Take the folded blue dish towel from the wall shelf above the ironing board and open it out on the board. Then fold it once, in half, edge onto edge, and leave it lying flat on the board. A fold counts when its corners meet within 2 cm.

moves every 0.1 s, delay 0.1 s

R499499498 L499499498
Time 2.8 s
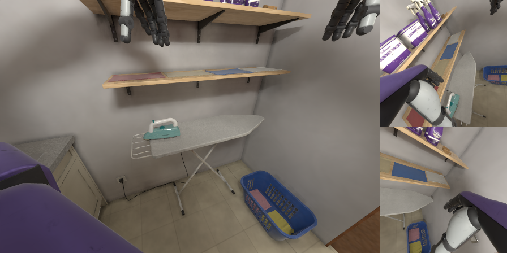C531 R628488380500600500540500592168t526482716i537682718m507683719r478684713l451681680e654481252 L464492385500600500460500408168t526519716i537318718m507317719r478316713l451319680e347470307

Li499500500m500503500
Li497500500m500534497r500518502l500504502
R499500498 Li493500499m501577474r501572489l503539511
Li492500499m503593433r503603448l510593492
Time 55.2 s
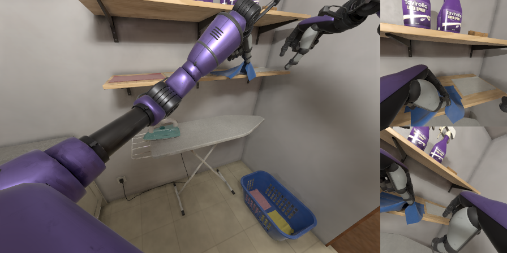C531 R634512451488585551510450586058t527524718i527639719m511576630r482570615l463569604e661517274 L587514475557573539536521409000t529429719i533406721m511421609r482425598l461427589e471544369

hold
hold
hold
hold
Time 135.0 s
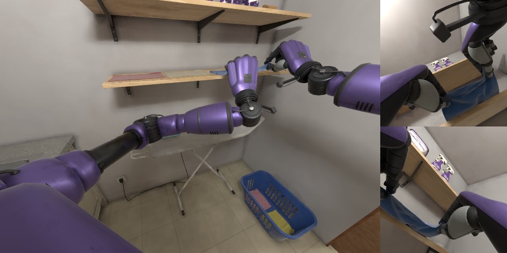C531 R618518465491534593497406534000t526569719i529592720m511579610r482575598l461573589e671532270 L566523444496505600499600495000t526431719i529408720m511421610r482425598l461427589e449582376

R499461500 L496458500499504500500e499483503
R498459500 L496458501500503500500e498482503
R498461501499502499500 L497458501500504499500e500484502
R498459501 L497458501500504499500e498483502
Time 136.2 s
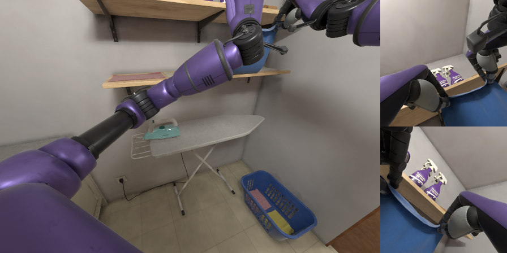C531 R617470469494537593498407537000t526569719i529592720m511579610r482575598l461573589e650496269 L564471448511515598498599485000t526431719i529408720m511421610r482425598l461427589e446553378

R498462500500503499500 L496459501500504499500e503483498
R499465500 L496463502500504499500e502486498
R498466498501503500500 L496466501500504499500e502488499
R498476496 L497477498e501494498
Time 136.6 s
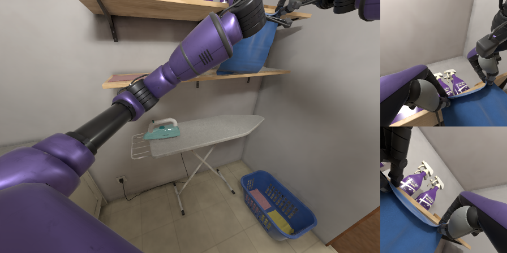C531 R617456470496538592499408538000t526570719i529592720m511579610r482575598l461573589e639486270 L563455449516518597497598482000t526431719i529408720m511421610r482425598l461427589e447543377

R498486498 L498486499501502499500
R499493500 L500493501
hold
hold
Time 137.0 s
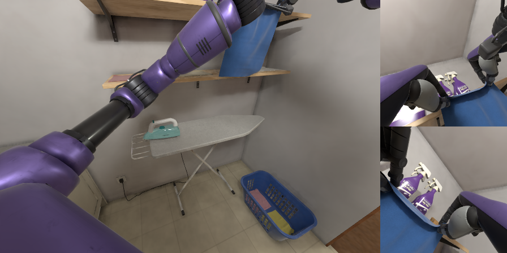C531 R617450470497538592499408538000t526570719i529592720m511579610r482575598l461573589e633481270 L563450449519518597496598482000t526431719i529408720m511421610r482425598l461427589e446538377

hold
hold
hold
R500500499 L499500500
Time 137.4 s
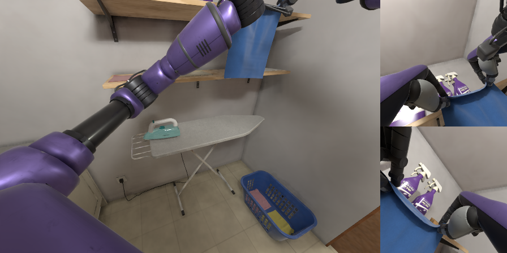C531 R617450470498538593499407538000t526570719i529592720m511579610r482575598l461573589e633481270 L563449449519517597497599483000t526431719i529408720m511421610r482425598l461427589e446539377

L499500500
R499499498
hold
L499499498
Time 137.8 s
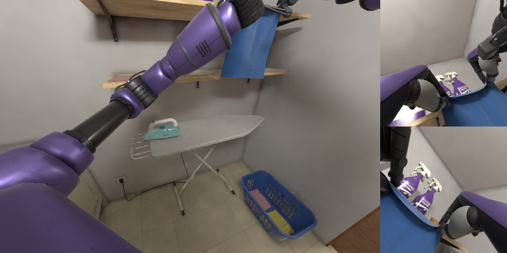C531 R617450471498538593499407538000t526570719i529592720m511579610r482575598l461573589e633482270 L563450450519517597497599483000t526431719i529408720m511421610r482425598l461427589e446539377

hold
hold
hold
hold
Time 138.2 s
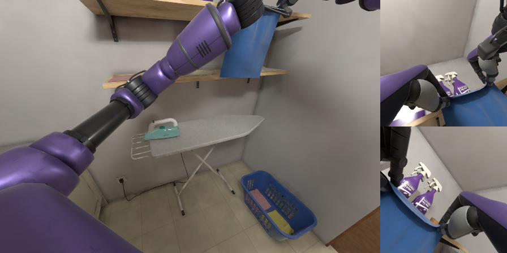C531 R617450471498538593499407538000t526570719i529592720m511579610r482575598l461573589e633482270 L563450450519517597497599483000t526431719i529408720m511421610r482425598l461427589e446539377

hold
hold
hold
hold
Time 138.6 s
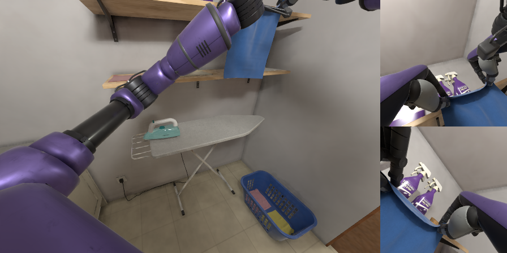C531 R617450471498538593499407538000t526570719i529592720m511579610r482575598l461573589e633482270 L563450450519517597497599483000t526431719i529408720m511421610r482425598l461427589e446539377

hold
hold
hold
hold
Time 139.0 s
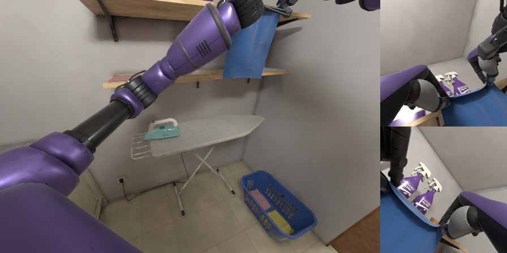C531 R617450471498538593499407538000t526570719i529592720m511579610r482575598l461573589e633482270 L563450450519517597497599483000t526431719i529408720m511421610r482425598l461427589e446539377

hold
hold
hold
hold
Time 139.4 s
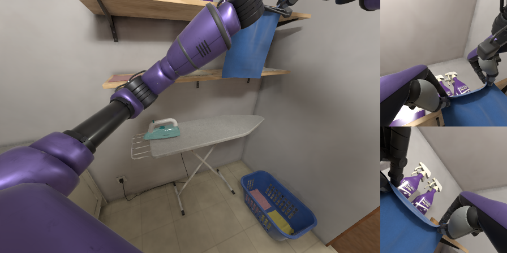C531 R617450471498538593499407538000t526570719i529592720m511579610r482575598l461573589e633482270 L563450450519517597497599483000t526431719i529408720m511421610r482425598l461427589e446539377

hold
hold
hold
hold
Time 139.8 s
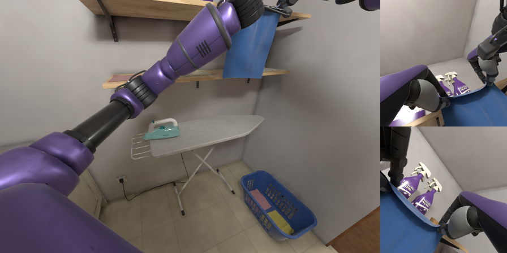C531 R617450471498538593499407538000t526570719i529592720m511579610r482575598l461573589e633482270 L563450450519517597497599483000t526431719i529408720m511421610r482425598l461427589e446539377

hold
hold
hold
hold
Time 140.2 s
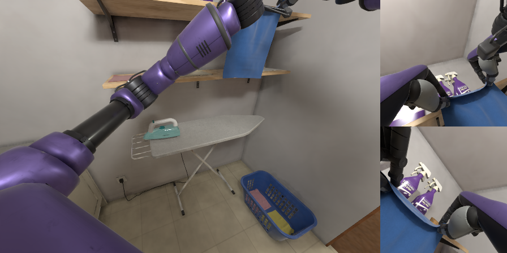C531 R617450471498538593499407538000t526570719i529592720m511579610r482575598l461573589e633482270 L563450450519517597497599483000t526431719i529408720m511421610r482425598l461427589e446539377

hold
hold
hold
hold
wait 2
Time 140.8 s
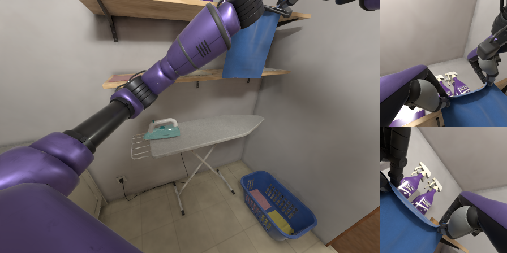C531 R617450471498538593499407538000t526570719i529592720m511579610r482575598l461573589e633482270 L563450450519517597497599483000t526431719i529408720m511421610r482425598l461427589e446539377

hold
hold
hold
hold
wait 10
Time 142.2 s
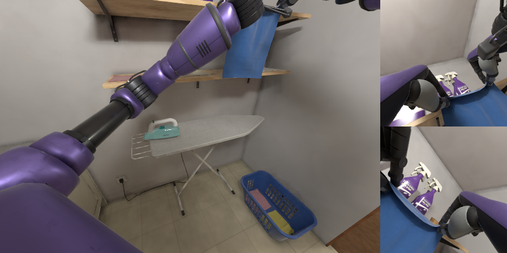C531 R617450471498538593499407538000t526570719i529592720m511579610r482575598l461573589e633482270 L563450450519517597497599483000t525431719i529408720m511421610r482425598l461427589e446539377

hold
hold
hold
hold
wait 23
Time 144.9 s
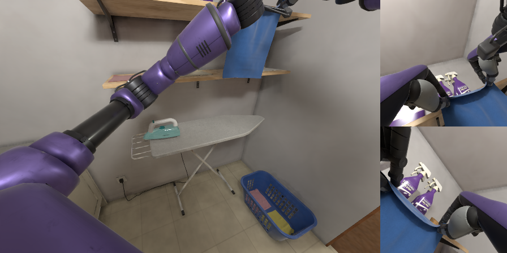C531 R617450471498538593499407538000t526570719i529592720m511579610r482575598l461573589e633482270 L563450450519517597497599483000t525431719i529408720m511421610r482425598l461427589e446539377

hold
hold
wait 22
R500499495 L500499498
R501500492500501500500 L501500497
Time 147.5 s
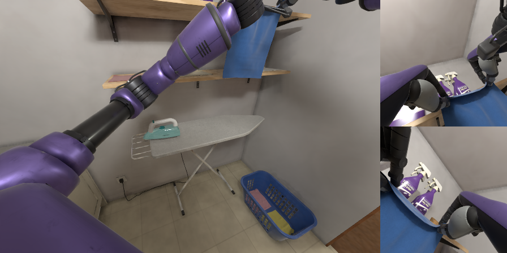C531 R617450470498538593499407538000t526570719i529592720m511579610r482575598l461573589e633482270 L563450450519517597497599483000t525431719i529408720m511421610r482425598l461427589e446539377

R503501487500502500500 L502502495499501500500
R505503483500503500500 L503503493499502500500
R507504479500504500500 L504504493499502501500
R509506477499504500500 L505506493498503501500
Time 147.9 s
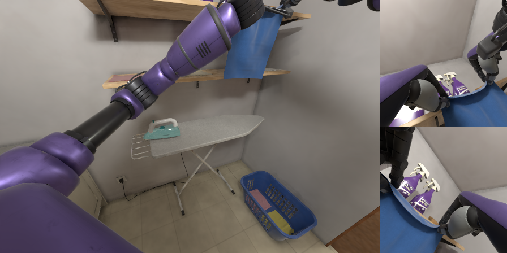C531 R619451465501536593501407536000t526570719i529592720m511579610r482575598l461573589e637479265 L564452448521518596496598482000t525431719i529408720m511421610r482425598l461427589e446540377

R511510473497504500500 L507508493498503500500
R513513469497505500500 L508510492498504500500
R514515465497507501500 L511513492497505501500
R514518463496508501500e512499485 L512515494497505501500e503512501
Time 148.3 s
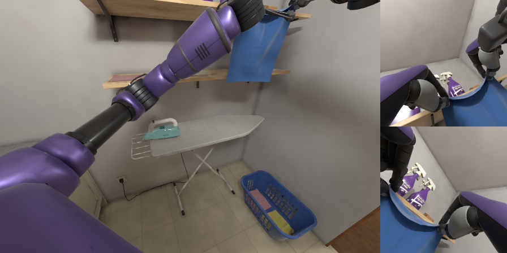C531 R624455452509534594505406534000t526570719i529592720m511579610r482575598l461573589e645474254 L568456446526522594494598479000t525431719i529408720m511421610r482425598l461427589e446542378

R512520464495508500500e515504487 L514518497498505501500e503513501
R513524466495508501500 L516520498498506501500e504515501
R511524466495507501500e513505491 L517522500498506500500e504518501
R509525465495508501500e512506493 L516522501498506500500
